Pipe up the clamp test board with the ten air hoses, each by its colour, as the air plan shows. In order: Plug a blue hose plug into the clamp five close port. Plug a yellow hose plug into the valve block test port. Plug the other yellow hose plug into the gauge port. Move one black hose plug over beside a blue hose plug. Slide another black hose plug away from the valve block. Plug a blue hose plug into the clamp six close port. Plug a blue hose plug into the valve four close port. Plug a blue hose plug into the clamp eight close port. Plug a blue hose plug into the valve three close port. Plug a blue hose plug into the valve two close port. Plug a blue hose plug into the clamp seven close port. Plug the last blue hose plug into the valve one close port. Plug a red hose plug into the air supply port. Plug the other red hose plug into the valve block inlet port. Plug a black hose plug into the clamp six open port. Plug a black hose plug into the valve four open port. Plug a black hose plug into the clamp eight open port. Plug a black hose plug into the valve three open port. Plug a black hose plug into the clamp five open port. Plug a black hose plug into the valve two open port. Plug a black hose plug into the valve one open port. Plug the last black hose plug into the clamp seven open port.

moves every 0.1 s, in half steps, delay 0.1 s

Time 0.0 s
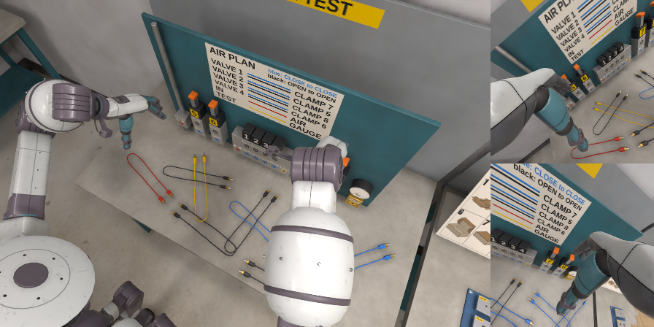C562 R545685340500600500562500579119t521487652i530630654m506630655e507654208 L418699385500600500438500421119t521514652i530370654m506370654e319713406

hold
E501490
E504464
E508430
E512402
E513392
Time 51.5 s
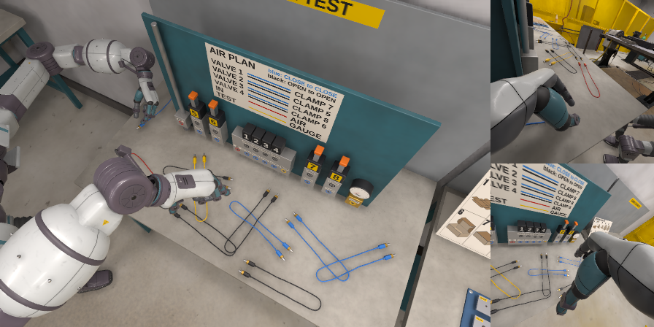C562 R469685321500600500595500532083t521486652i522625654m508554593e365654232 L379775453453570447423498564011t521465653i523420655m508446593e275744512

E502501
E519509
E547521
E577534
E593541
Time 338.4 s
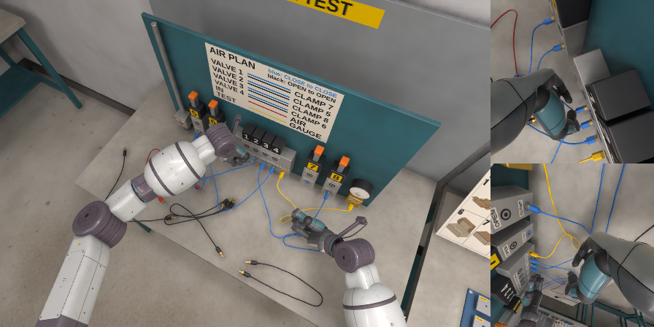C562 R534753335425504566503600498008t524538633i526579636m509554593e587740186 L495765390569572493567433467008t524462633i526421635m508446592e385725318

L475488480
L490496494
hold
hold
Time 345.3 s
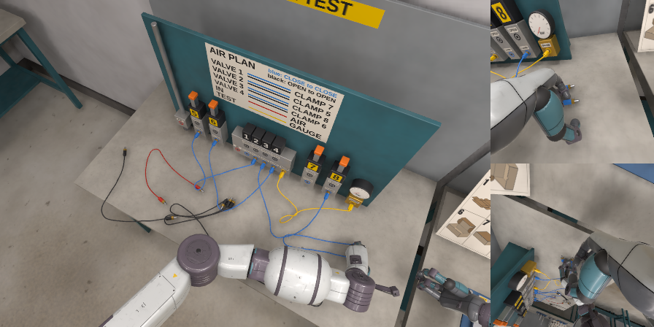C562 R627751288424503565503600498008t524538633i526579636m509554593e597727160 L594786296530595493498493400034t523480640i523404641m508446593e463726292

L496504468
L498504480
hold
L499500498
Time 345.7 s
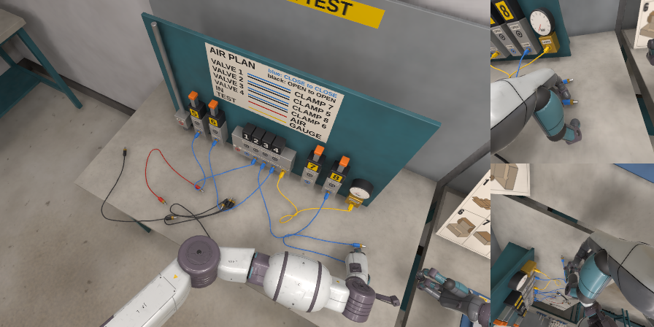C562 R627751288424503565503600498008t524538633i526579636m509554593e597727160 L593787291530595493498493400034t523480640i523404641m508446593e463727291

hold
L500498500t501498497i501502497
L500486504t501495493i501505494
L500474509t501492494i502508495e499480507
L496474525502500499500t500490496i501509497
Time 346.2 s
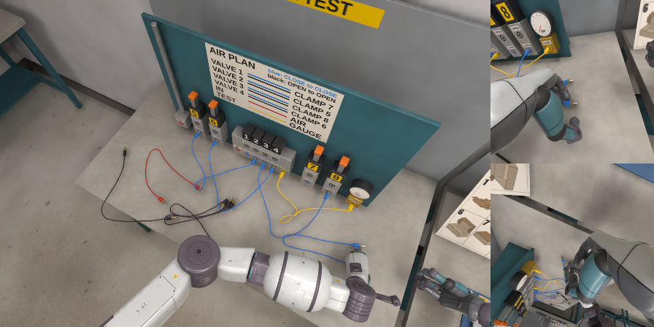C562 R627751288424503565503600498008t524538633i526579636m509554593e597727160 L593784292530595493498493400027t524475634i525409636m508446593e463726292

L492484539504500500500t500491499i501510499
L489492550504498500500i500505500
L488494553504498500500t501496500i501505500
L487494551506498499500t500495500i500504500
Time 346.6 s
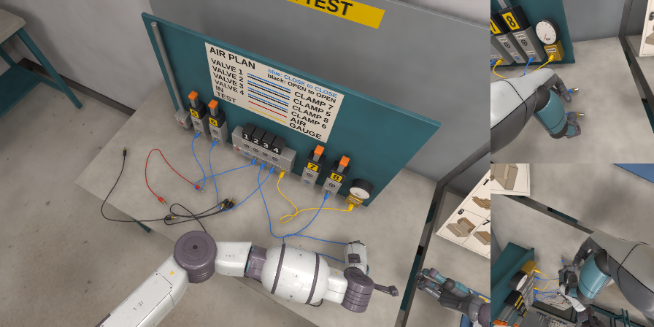C562 R627751288424503565503600498008t524538633i526579636m509554593e597727160 L591781301530595496499496400013t524466633i526418635m508446593e460724295

L488494548t501501499i501505499m500500499e483488514
L489492550506500499500t500503500i500501500m500499500
L490492552t500501500
L488496548504498500500t500497501i500500501m500500501
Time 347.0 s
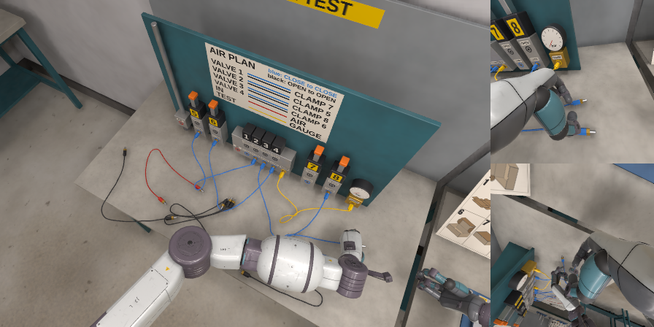C562 R627751288424503565503600498008t524538633i526579636m509554593e597727160 L589780311531595500499500400013t524466633i526421635m508445592e457722297

L492496546504498500500t500498499i500503499
L493498529t501492496i502509496m500500497
L497500511502500499500t500498500i500499500m501500500
Li499497501m500500501
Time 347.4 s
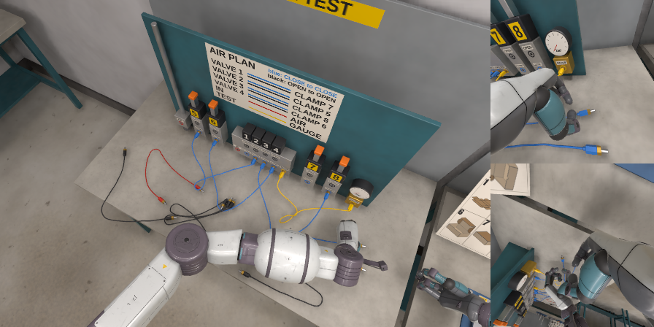C562 R627751288424504565503600498008t524538633i526579636m509554593e597727160 L588780318531595502500502400004t525460631i527426633m508446591e456722299

Lt499502502i499495502
L503502501
L512510500
L522520499
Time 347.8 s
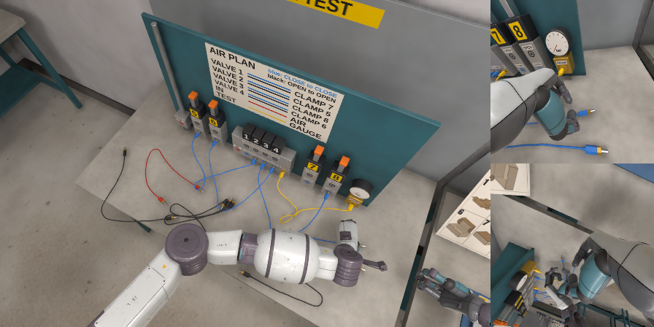C562 R627751288424504565503600498008t524538633i526579636m509554593e597727160 L589780318531595502500502400008t524462633i526421635m508446593e456722298

L528528496e528506480
L526530497
L516528500502498499500
L506524503
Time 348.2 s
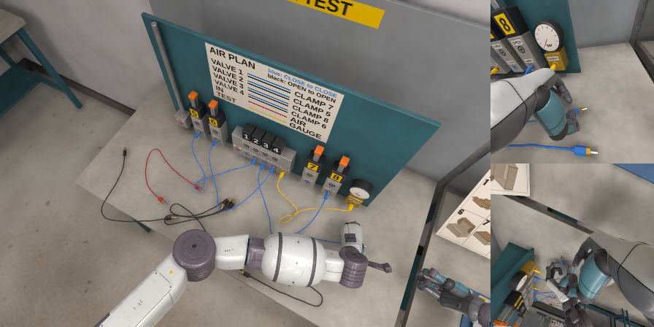C562 R627751288424503565503600498008t524538633i526579636m509554593e597727160 L593786317531595502500502400008t524462633i526421635m508446593e461724294

L501518502
L498514501
hold
hold
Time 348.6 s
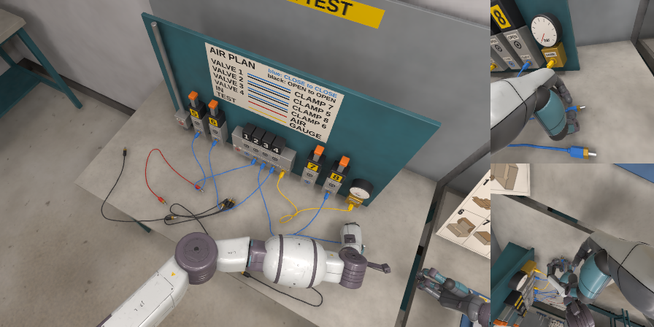C562 R627751288424504565503600498008t524538633i526579636m509554593e597727160 L593789318531595502501502400008t524462633i526421635m508446593e461726293

L500500500
hold
Lt500497500i500501500
Lt500494500i500504500
hold
Li500504500
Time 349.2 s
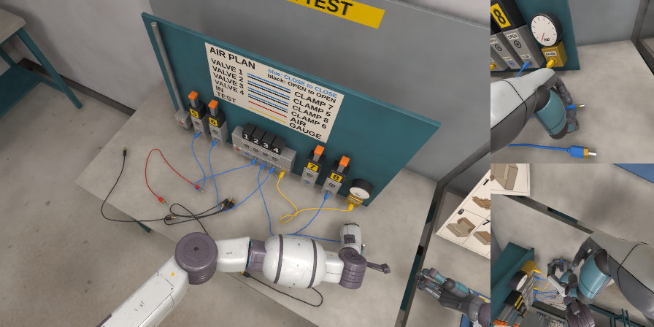C562 R627751288424503565503600498008t524538633i526579636m509554593e597727160 L593789318531595503501502400002t524457633i526424635m508446593e461726293

Lt500498500i501505500
Lt500503500i500500501
Lt500501499i500501499m500500499
Lt500499498i500502498m500501496
Lt500496499i500504498
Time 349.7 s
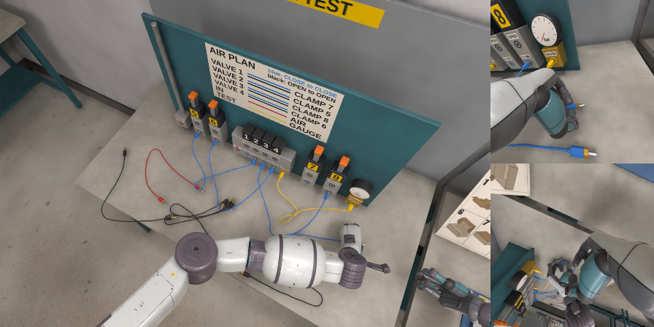C562 R627751288424503565503600498008t524538633i526579636m509554593e597727160 L593789318531595503501502400001t524458633i527426635m508446592e461726293

Lm500500496
Lm500500496
Lm500500496
Lm500500496
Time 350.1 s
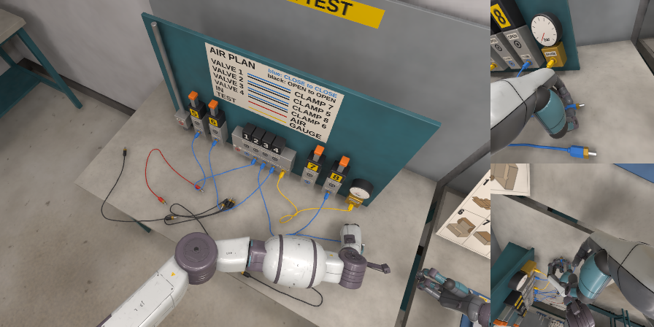C562 R627751288424503565503600498008t524538633i526579636m509554593e597727160 L593789318531595503501502400000t524456633i527428635m508446587e461726293

L500500500m500500496
L500494500t501497499
L500486500m500499497
L500480500
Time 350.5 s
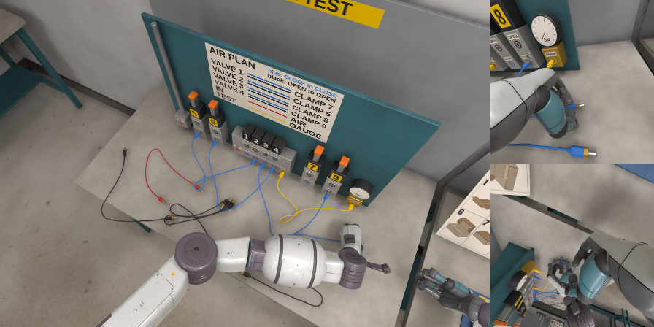C562 R627751288424503565503600498008t524538633i526579636m509554593e597727160 L593788318531595503501502400000t524456633i527428635m508446582e461725293

L502478499
L502480499
L500480500e500484504
L501482502
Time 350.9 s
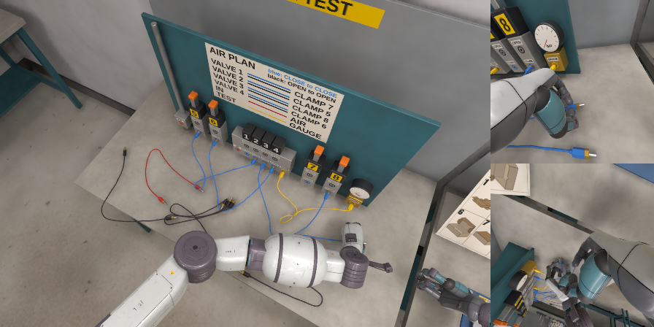C562 R627751288424503565503600498008t524538633i526579636m509554593e597727160 L594784318531595503501502400000t524456633i527428635m508445581e461723294

L501482502
L503490501
L501494502
hold
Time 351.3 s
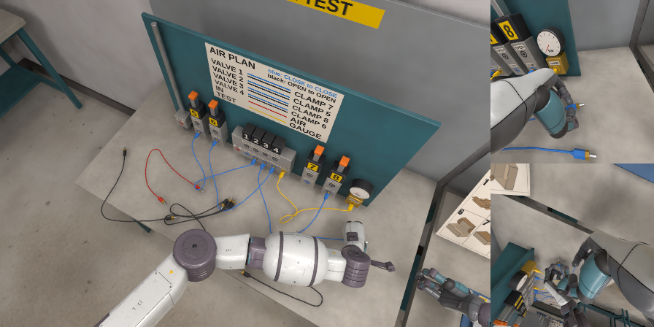C562 R627751288424503565503600498008t524538633i526579636m509554593e597727160 L594781318531595503501502400000t524456633i527428635m508445581e461722294

hold
L489484497497494499500t500496498i500504499
L476464495493486499500t501493497i501507498m500500501
L460442498491478500500t501490495i502509496m500499500e483476519
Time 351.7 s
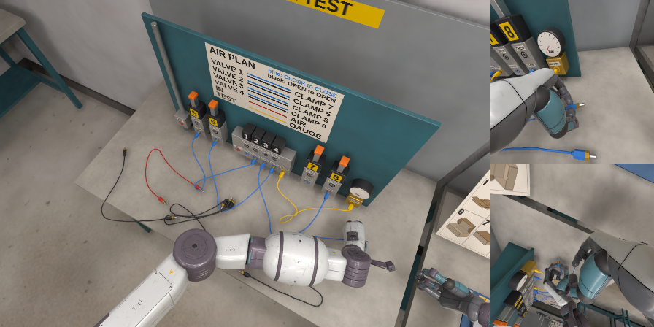C562 R627751288424503565503600498008t524538633i526579636m509554593e597727160 L592779318531595502504501400000t524456633i527428635m508445581e460721295

L449434499488472500500m500499499
L443436505487468501500t501490495i502510495m500499498
L442446507485468502500e479480519
L444462515487468501500
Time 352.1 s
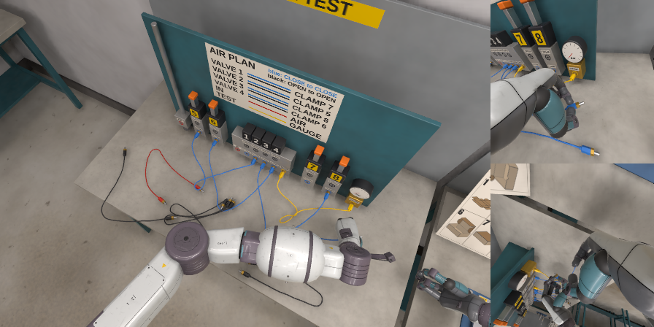C562 R627751288424503565503600498008t524538633i526579636m509554593e597727160 L582767318532595501523493403000t525455632i527428635m508444580e455717300

L446478519487468501500
L445492524488466500500
L443496530490466499500e476506514
L440500532490466499500
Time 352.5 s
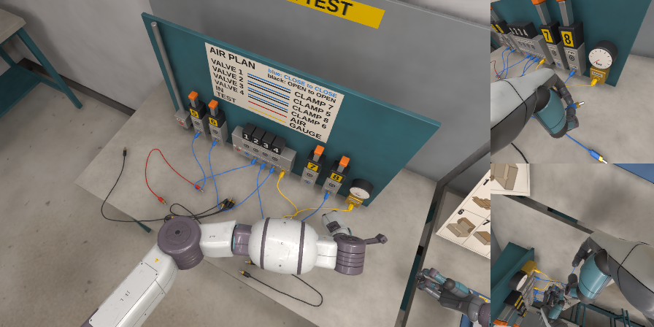C562 R627751288424503565503600498008t524538633i526579636m509554593e597727160 L571762322533594501544485412000t525455632i527429635m508444579e450717303

L437502535490466499500e467504519
L437504538490466499500e464488522
L439502542490468499500e464482522
L441500542490468499500
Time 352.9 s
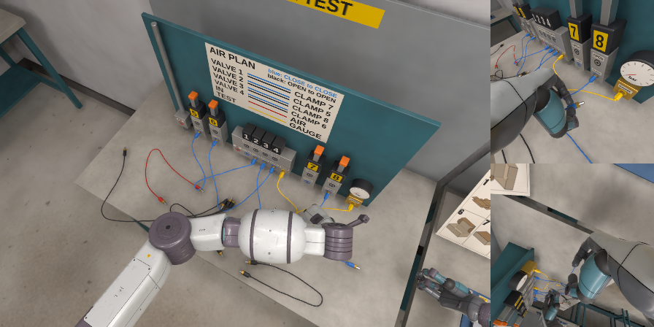C562 R627751288424503565503600498008t524538633i526579636m509554593e597727160 L559763329535594503563479426000t525455632i527429635m508444579e443716307

L441502542490466499500t500492497i501508496m500500499e467490519
L444504543490468499500t500493497i501507496e465480520
L450502546492470498500t500492497i501508496
L468514557493480495500t500493497i501507496
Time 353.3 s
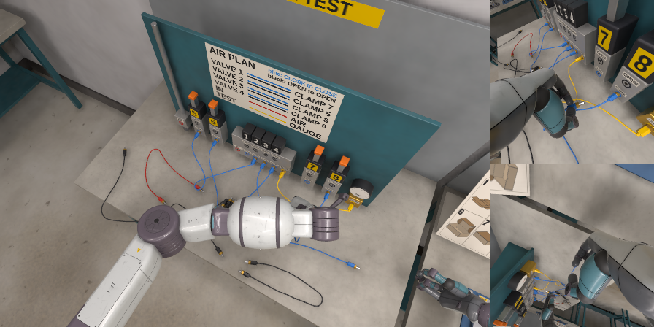C562 R627751288424503565503600498008t524538633i526579636m509554593e597727160 L547763338536593504578473443000t525455633i527428635m508444578e436714311

L488528569494488494500t500494498i501506497e492508502
L504534571497494495500t500493497i501507496
L509530564500496496500t501492496i502508495
L509524548500496496500t501491496i502509495
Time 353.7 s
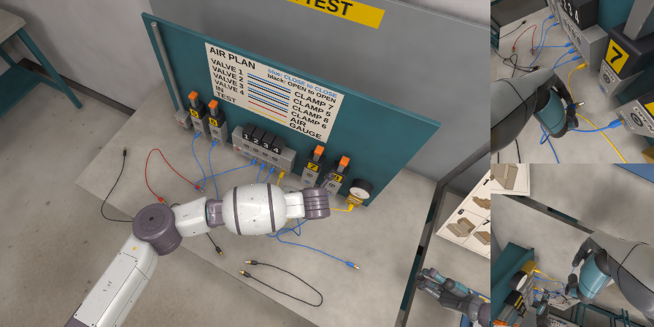C562 R627751288424504565503600498008t524538633i526579636m509554593e597727160 L545768351539592504581468451000t524455633i527428635m508444578e436716311

L505516534i502510495
L503508517
hold
Lt500494497i501507496
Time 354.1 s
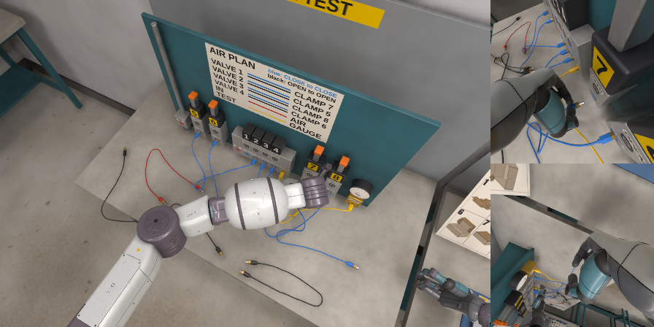C562 R627751288424504565503600498008t524538633i526579636m509554593e597727160 L546771357540591504581466453000t525455633i527429636m508444578e438717310

Lt500496498i501504497
L501500502
L505502513500496500500
L508504523499492498500
